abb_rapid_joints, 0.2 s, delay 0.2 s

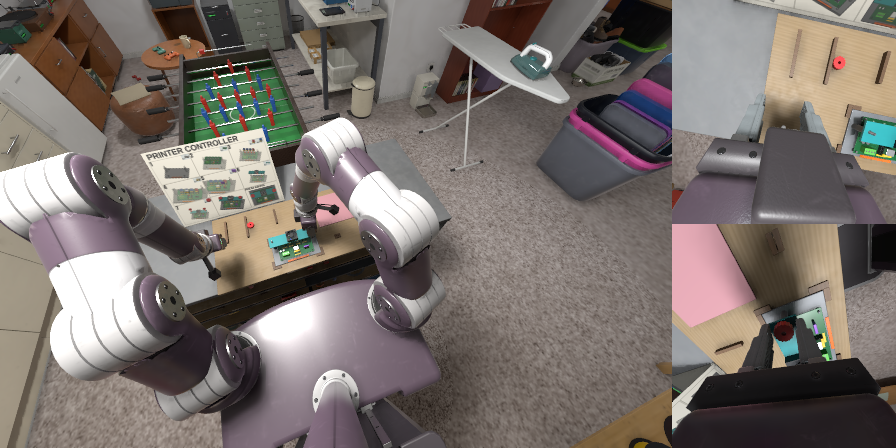R joints -18 28 37 91 0 23 -60, 419 -70 88, 1 0 -100, -98 20 -1, 34. L joints 10 22 28 123 0 -23 -9, 437 254 133, 48 8 -87, 3 -100 -8, 51. Torso joints 829. Base. Camera 6 -22 808, 48 -17 -86, -33 -94 0
T_ROB_R: MoveAbsJ [-18.3,28.2,37.2,91.1,0.2,22.8,-60.1], vmax, fine, tool0;
T_ROB_R: g_MoveTo 33.9;
T_ROB_L: MoveAbsJ [9.8,22.5,27.8,122.9,-0.3,-22.5,-9.2], vmax, fine, tool0;
T_ROB_L: g_MoveTo 51.0;
Set_torso [828.8];
Set_base [0.0,0.0,0.0];

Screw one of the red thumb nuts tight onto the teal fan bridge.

T_ROB_R: MoveAbsJ [-18.4,28.2,37.3,91.1,0.1,22.6,-111.4], vmax, fine, tool0;
Set_base [0.1,-0.1,0.0];
